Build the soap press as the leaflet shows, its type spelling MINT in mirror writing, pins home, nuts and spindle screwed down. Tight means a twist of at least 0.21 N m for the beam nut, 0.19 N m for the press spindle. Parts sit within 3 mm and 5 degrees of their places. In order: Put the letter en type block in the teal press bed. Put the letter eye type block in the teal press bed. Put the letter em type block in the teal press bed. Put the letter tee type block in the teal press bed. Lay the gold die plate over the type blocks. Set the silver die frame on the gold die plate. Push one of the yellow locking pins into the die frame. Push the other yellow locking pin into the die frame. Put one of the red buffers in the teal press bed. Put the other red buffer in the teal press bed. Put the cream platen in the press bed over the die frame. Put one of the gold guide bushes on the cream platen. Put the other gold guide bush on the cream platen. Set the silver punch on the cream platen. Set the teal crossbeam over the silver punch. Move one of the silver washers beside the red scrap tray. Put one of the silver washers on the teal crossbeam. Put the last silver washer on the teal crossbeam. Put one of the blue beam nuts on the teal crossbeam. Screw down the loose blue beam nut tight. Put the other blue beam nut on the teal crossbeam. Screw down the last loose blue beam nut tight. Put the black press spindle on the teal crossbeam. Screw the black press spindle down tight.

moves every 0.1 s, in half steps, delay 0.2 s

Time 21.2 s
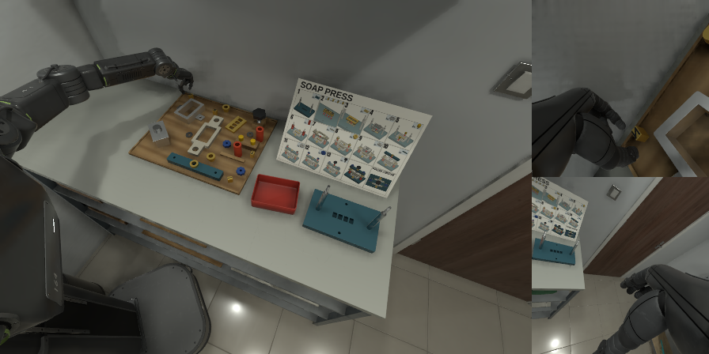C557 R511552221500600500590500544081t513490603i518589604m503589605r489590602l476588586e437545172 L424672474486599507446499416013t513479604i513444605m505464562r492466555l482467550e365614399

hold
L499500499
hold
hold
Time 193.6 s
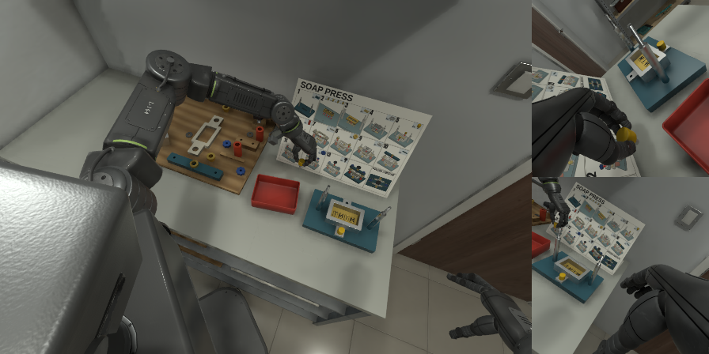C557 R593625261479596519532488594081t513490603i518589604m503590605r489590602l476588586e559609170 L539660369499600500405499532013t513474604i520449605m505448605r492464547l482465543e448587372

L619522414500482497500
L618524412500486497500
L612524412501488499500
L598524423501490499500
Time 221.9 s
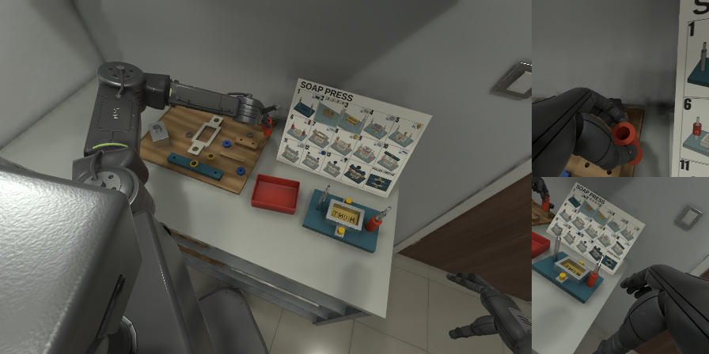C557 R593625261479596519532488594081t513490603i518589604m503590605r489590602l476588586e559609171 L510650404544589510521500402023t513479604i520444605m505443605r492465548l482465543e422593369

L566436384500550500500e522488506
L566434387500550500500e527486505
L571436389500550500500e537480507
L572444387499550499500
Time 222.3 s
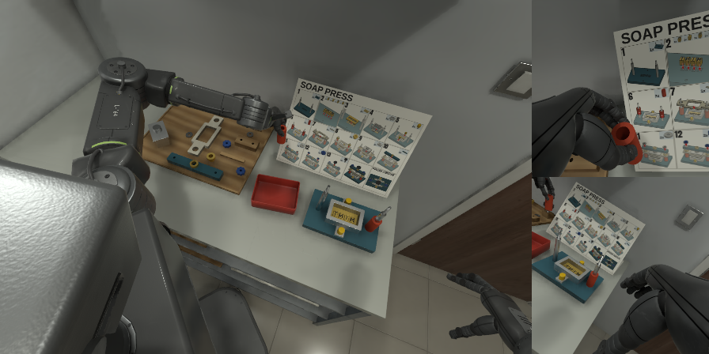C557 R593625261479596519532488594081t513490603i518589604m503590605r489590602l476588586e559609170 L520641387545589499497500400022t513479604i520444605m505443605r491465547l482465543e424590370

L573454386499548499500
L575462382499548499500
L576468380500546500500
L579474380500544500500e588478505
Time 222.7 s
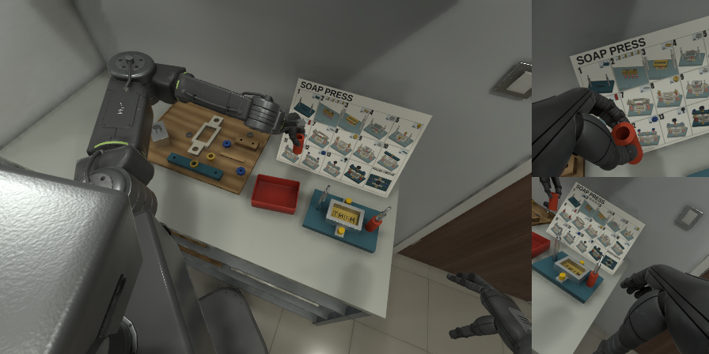C557 R593625261479596519532488594081t513490603i518589604m503590605r489590602l476588586e559609171 L532632369543589487471500404022t513479604i520444605m505443605r491465547l482465543e431588371

L579480383500542500500e596478499
L572486393499536499500e592482495
L559494408499530499500e581488492
L538506433499522499500e555496494
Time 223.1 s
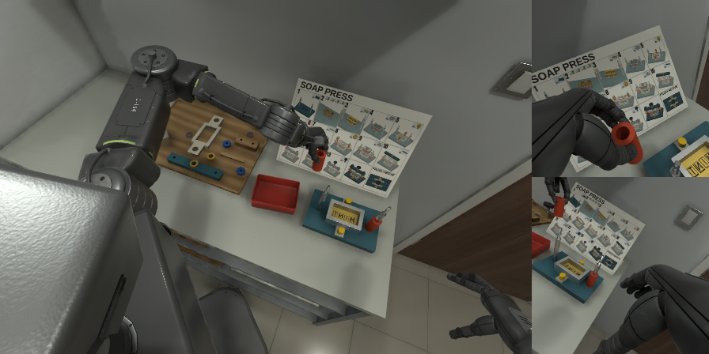C557 R593625261479596519532488594081t513490603i518589604m503590605r489590602l476588586e559609171 L544629350538590477449500414022t513478604i520444605m505443605r491465547l482465543e444584372

L521514458
L508514479t501481494i499509498r500499500
Lt500485496i499506498m500508497
hold
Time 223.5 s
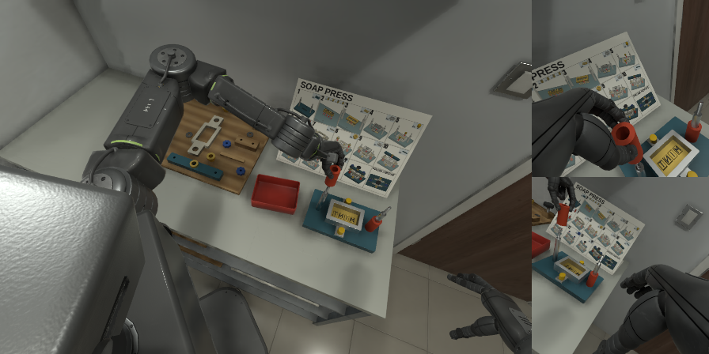C557 R593625261479596519532488594081t513490603i518589604m503590605r489590602l476588586e559609170 L550630340536589473440500420022t513479604i520444605m505443605r491465547l482465543e454583371

L499500499500502500500
Lt501485496
hold
hold
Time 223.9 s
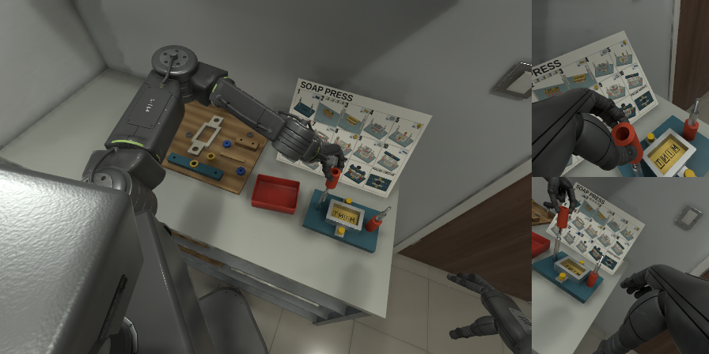C557 R593625261479596519532488594081t513490603i518589604m503590605r489590602l476588586e559609170 L551631339536589472439500421023t512479604i520444605m505443605r491464547l482465543e455584371

hold
hold
L497498500
L496498501
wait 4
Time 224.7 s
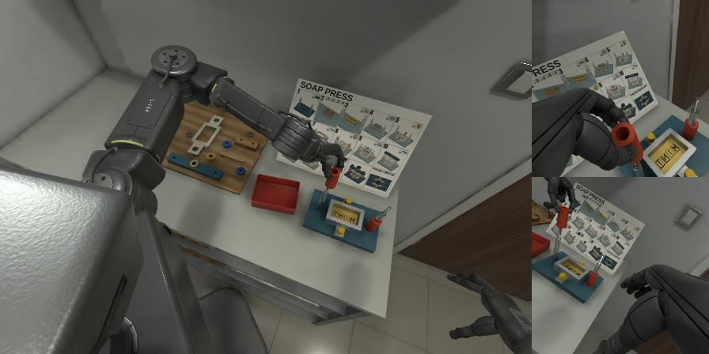C557 R593625261479596519532488594081t513490603i518589604m503590605r489590602l476588586e559609170 L550630339535589472439500421023t512479604i520444605m505443605r491464547l482465543e454584371

L500500497504500504500
L500504494508500509500
L502512493510500510500
L500522494507500510500
L499536496
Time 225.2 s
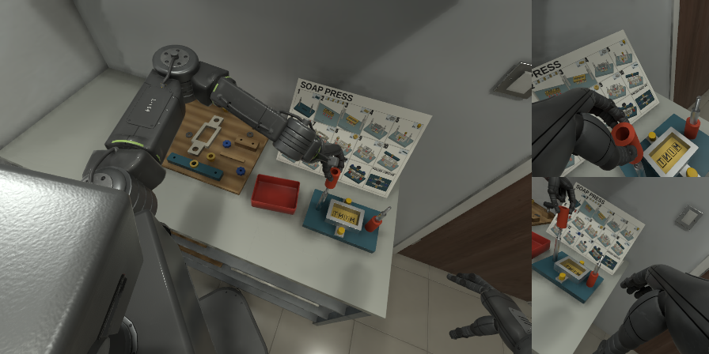C557 R593625261479596519532488594081t513490603i518589604m503590605r489590602l476588586e559609170 L550631339533591474439500421023t512479604i520444605m505443605r491464547l482465543e455583371

L497550497
L497552497501500501500
L496548496
L497542497e510512499
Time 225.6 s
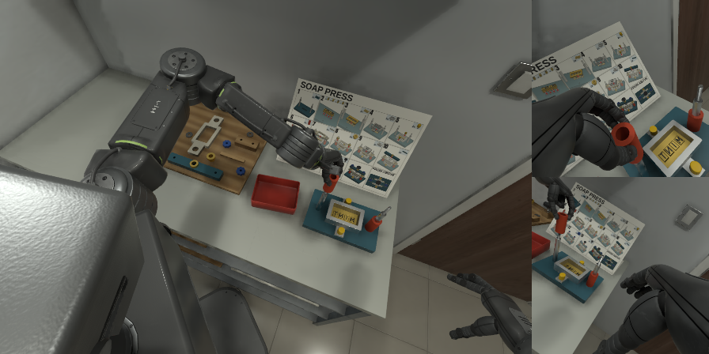C557 R593625261479596519532488594081t513490603i518589604m503590605r489590602l476588586e559609170 L551637339530592476439500421023t512479604i520444605m505443605r491464547l482465543e458584370

L497542497
L497552500
L497564500
L497578500
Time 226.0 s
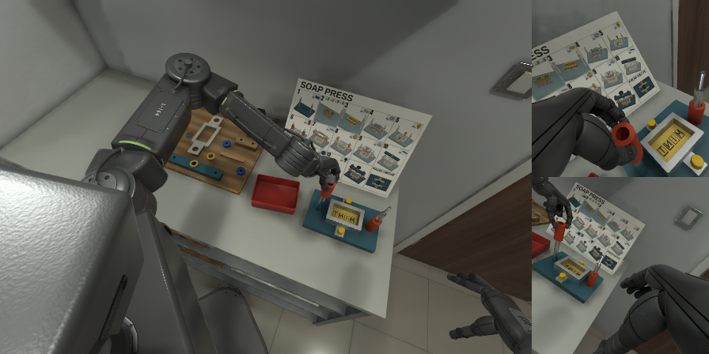C557 R593625261479596519532488594081t513490603i518589604m503590605r489590602l476588586e559609170 L551644338530593477439500421023t512479604i520444605m505443605r491464547l482465543e460587370

L496584498t502485496i499506499m500509497
L496582498t503484496
L494574497t503481494i499508498m500510496e516536493
L494562500t502480493i499509497m500512495e516526493
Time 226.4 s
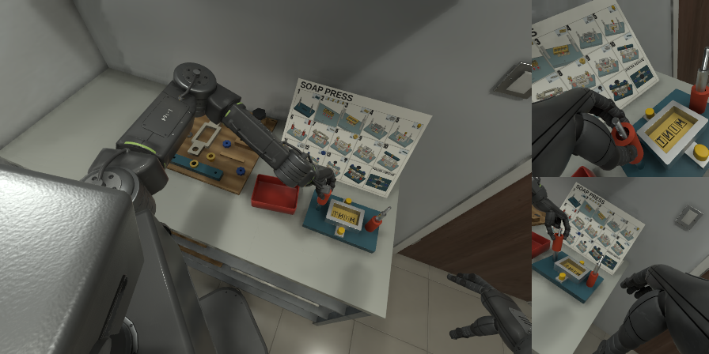C557 R593625261479596519532488594081t513490603i518589604m503590605r489590602l476588586e559609170 L551656338530593477439500421023t513479604i520444605m505443605r491464547l482465543e461593370

L496548498t502479493i499510497
L499538499m499512495
L499530499t501479493
L499520499
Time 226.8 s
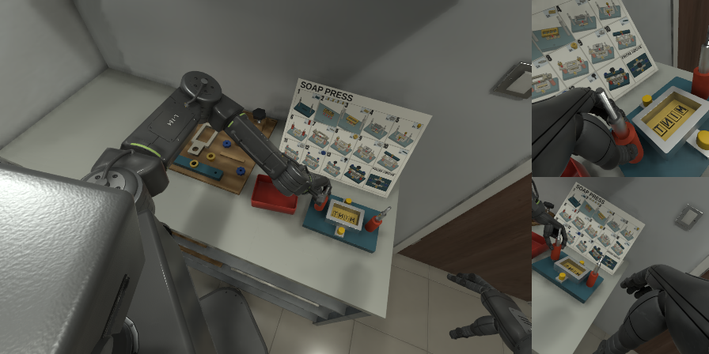C557 R593625261479596519532488594081t513490603i518589604m503590605r489590602l476588586e559609170 L550666338530593477439500421022t514478604i520444605m506443605r491464547l482465543e463597369

hold
hold
hold
Lt501484495i499507498m500509497
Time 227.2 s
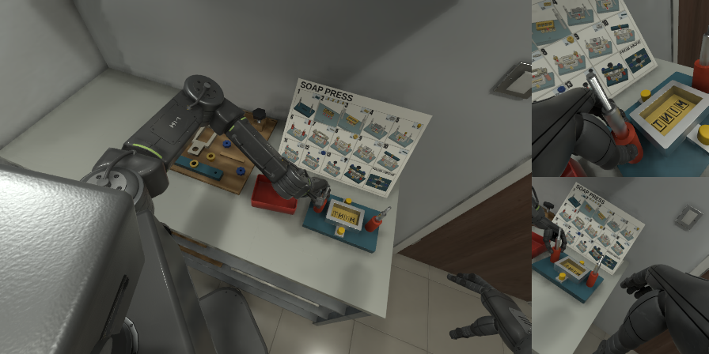C557 R593625261479596519532488594081t513490603i518589604m503590605r489590602l476588586e559609170 L550669338530593477439500421022t513478604i520444605m505443605r491464547l482465543e464599368

L497498500t500495499i500502500m500503499
L497496500t500501500i500499500m500499500
L497494500t500501500i500499500m500499500
L500488500t500501500i500498500m500498500
L500480500t500502500i500498500m500498500
L500474500t500506500i500495500m500495500r500501501l500500501
L499472501t500507500i500493500m500494500r500500503
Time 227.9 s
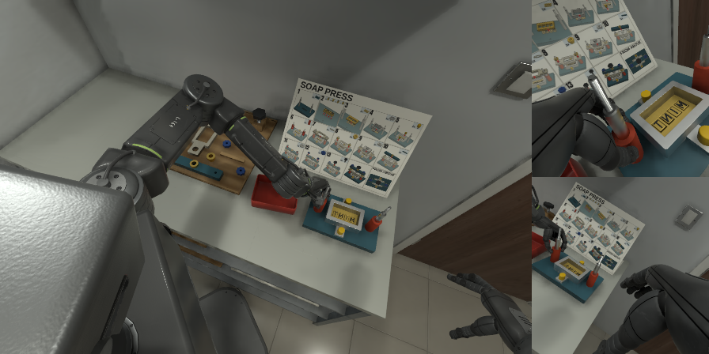C557 R593625261479596519532488594081t513490603i518589604m503590605r489590602l476588586e559609170 L550668338530593477439500421027t513481604i521441605m505440605r491464547l482465543e464599368

L497476500r500501503l500502504
L497480500i499496500r500503504l500501503
Lr500502504l501501505
hold
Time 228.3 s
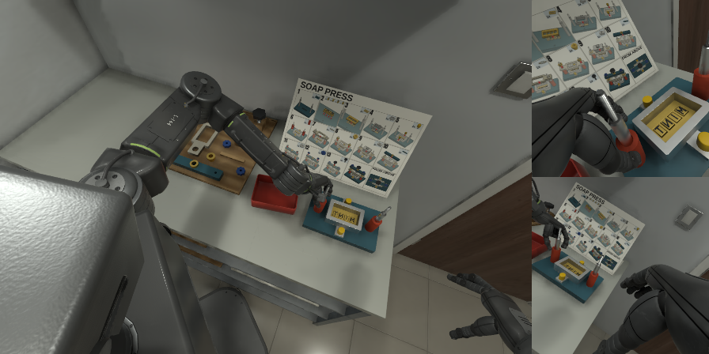C557 R593625261479596519532488594081t513490603i518589604m503590605r489590602l476588586e559609170 L551664339530593477439500421040t513487604i521435605m505434605r491465550l481466545e463597369

L499496499l501501502
Lr500500502l500500501
Ll500500501
hold
L496498501500498500500
L483492514501492501500
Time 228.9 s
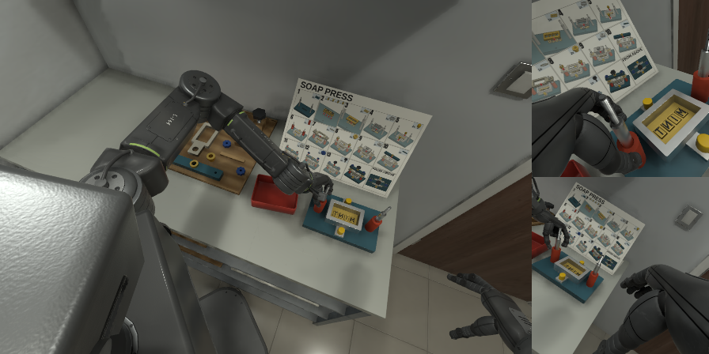C557 R593625261479596519532488594081t513490603i518589604m503590605r489590602l476588586e559609170 L551663339530593477439500421042t513488604i520433605m505434605r491467555l482467550e463597369

L465486527503484503500
L439484552504474504500e454486510
L416488574505464509500e433484514
L400494592505456509500e420486512
L396500602505452511500
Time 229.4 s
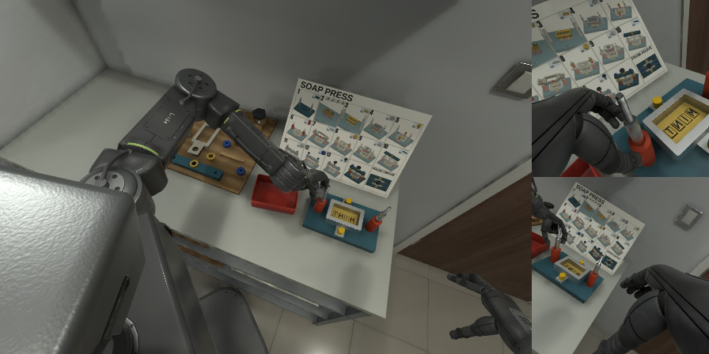C557 R593625261479596519532488594081t513490603i518589604m503590605r489590602l476588586e559609170 L547662342530593480444500417042t513488604i520433605m505434605r491467555l482467550e459596370

L394504606505452511500
L396508608504450513500t499503500i500497500m501497500
L397510609504450513500t499508500i500492500m501491500
L400512612502450514500t500513500i500487500m500486500
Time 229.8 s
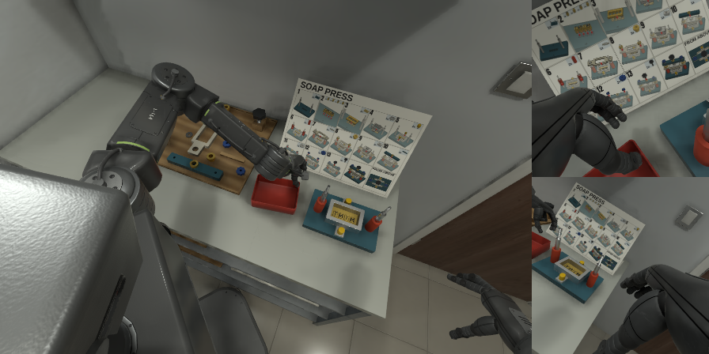C557 R593625261479596519532488594081t513490603i518589604m503590605r489590602l476588586e559609170 L532661358529595489466500406042t513488604i520433605m505434605r491467555l482467550e446594372

L402518615501448513500t500517500i500484500m500483500
L405520618501448513500t500516499i500488500m500485500
L408522615500448511500i500493499e466494496
L410520611500448511500i500496499
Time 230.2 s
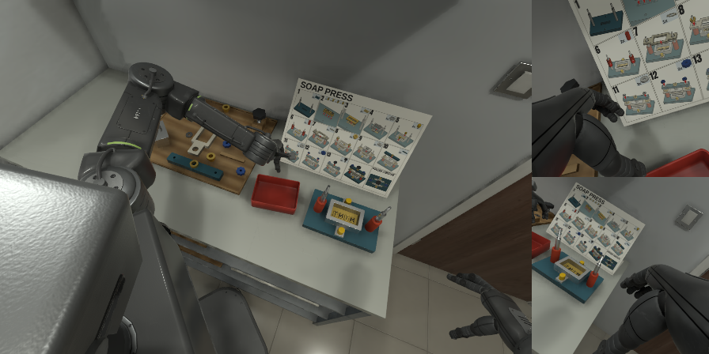C557 R593625261479596519532488594081t513490603i518589604m503590605r489590602l476588586e559609170 L517663376525597498491500400069t513501605i520419606m505420606r491467555l482467550e435594371

L408518607500448511500
L406518601500446511500
L403518592498446513500
L403516584497448511500
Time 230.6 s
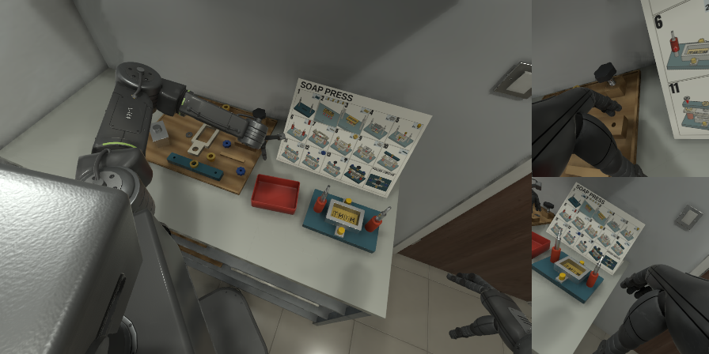C557 R593625261479596519532488594081t513490603i518589604m503590605r489590602l476588586e559609171 L503667394519598503519499402081t512511603i520411605m506411606r491467555l482467550e429594371

L402514574497448511500
L401514564497448508500
L397514557497448508500
L394516548496448507500
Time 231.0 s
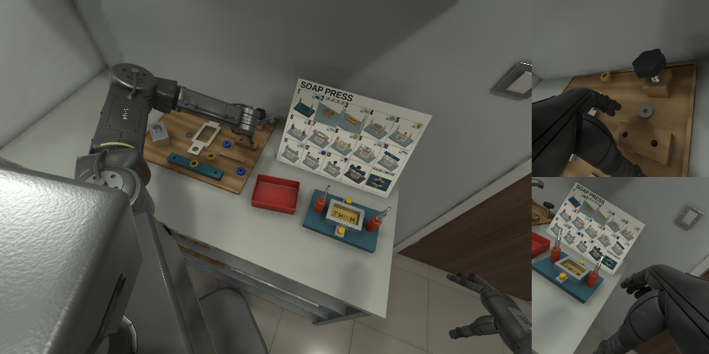C557 R593625261479596519532488594081t513490603i518589604m503590605r489590602l476588586e559609171 L488670408512599505546499411081t512511603i520411604m506411606r491467555l482467550e426594370

L393516538494448508500
L393516527494448508500e492494500
Re501498501 L395512520493448507500e494486500
L399512516494450506500e496486501
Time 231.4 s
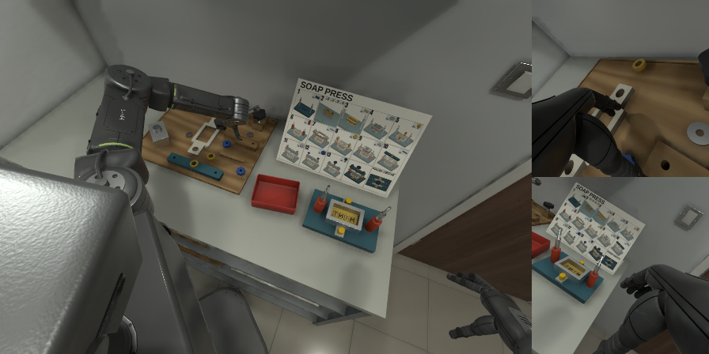C557 R593625261479596519532488594081t513490603i518589604m503590605r489590602l476588586e559609171 L472672416506600505569500427081t512511603i520411604m506411606r491467555l482467550e423595369

L412512512494454506500e499488501
L426512507494460506500e504494502
L449512502496470504500
L469510499497478503500
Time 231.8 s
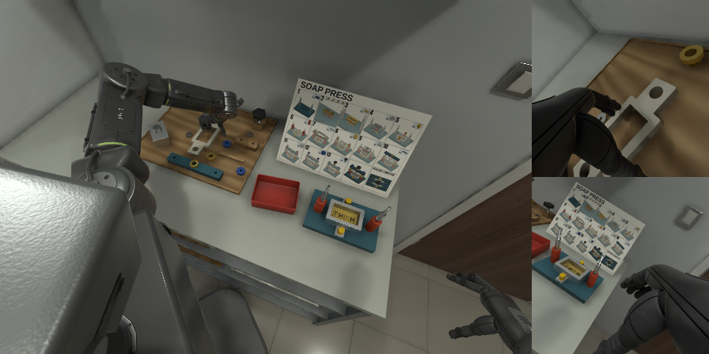C557 R593625261479596519532488594081t513490603i518589604m503590605r489590602l476588586e559609170 L456675420502600503586500449081t512511603i520411604m506411606r491467555l482467550e421593369

L484506498
hold
L496500498
hold
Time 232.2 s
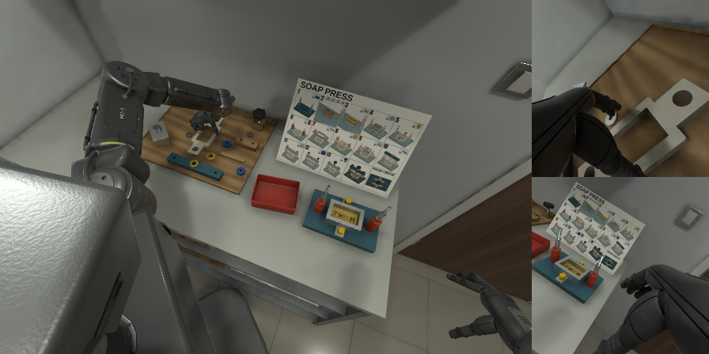C557 R593625261479596519532488594081t513490603i518589604m503590605r489590602l476588586e559609170 L450677420500600500592500461081t512511603i520411604m506411606r491467555l482467550e422593369

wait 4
L499498496
hold
hold
L500498497
hold
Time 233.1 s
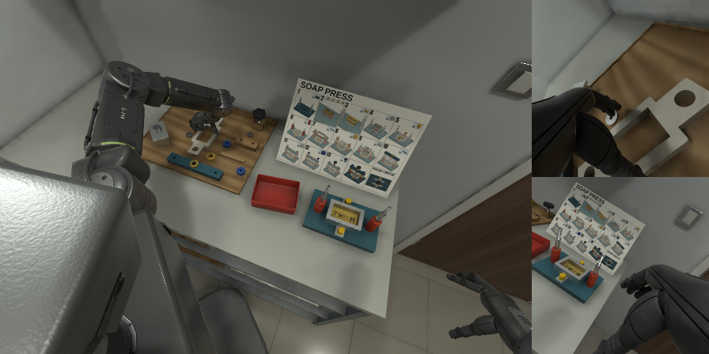C557 R593625261479596519532488594081t513490603i518589604m503590605r489590602l476588586e559609170 L449677420500600500592500462081t512511603i520411604m506411606r491467555l482467550e422593369

hold
L499510499500498500500
L499524499499498499500
L499532499
L499530499t500493502i500503501m500502500
L499520499t500490501i500508501m500508500
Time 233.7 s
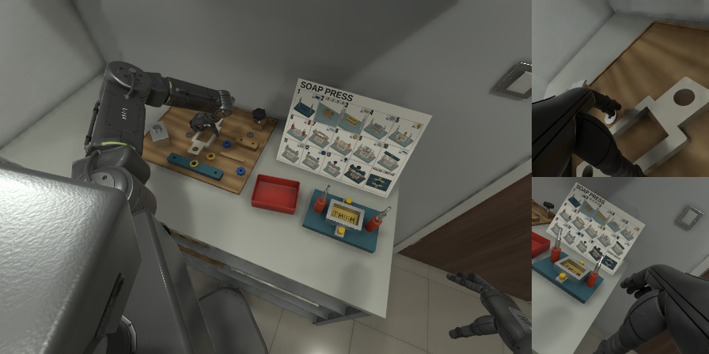C557 R593625261479596519532488594081t513490603i518589604m503590605r489590602l476588586e559609170 L449679420500600500593500463081t512511603i520411604m506411606r491467555l482467550e424593369

L500512497i500512501m500511500
Li500505500m500510500
Lt500494501i500502501m500501500
Lt501480502i499507502m500506500r500499498l500500498
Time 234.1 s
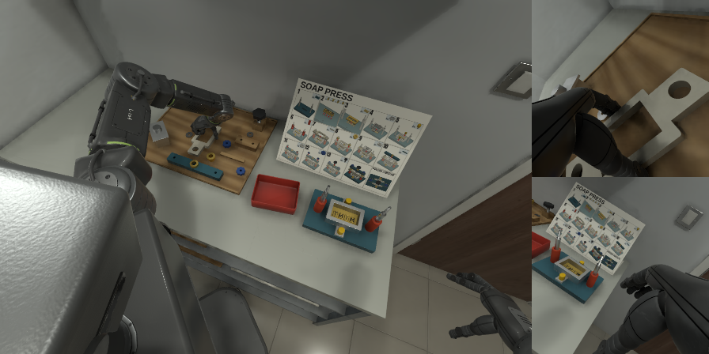C557 R593625261479596519532488594081t513490603i518589604m503590605r489590602l476588586e559609170 L449683420500600500593500463074t512503604i520417605m506417605r491467555l482467550e426594370

Lt501467500i499515502m499513500r500500497l501500498
Lt502465498i499518502m499516500
Lt502465497i499520501m499518499r500500498l501499498
Lr500500498
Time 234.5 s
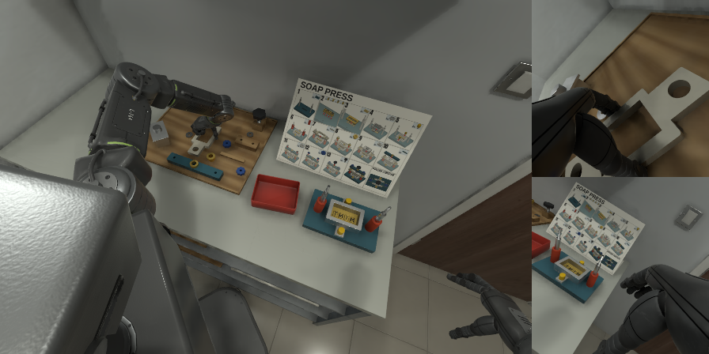C557 R593625261479596519532488594081t513490603i518589604m503590605r489590602l476588586e559609170 L450683420500600500593500463071t513501605i520417606m506417605r491466553l482467548e426594370

L497494497r500500498l500500498
L500486497500504500500i499519501m500517499r500500498l500500498
L506478494500510500500
L514472492500518500500r500499498l500500498
L526468486500526500500
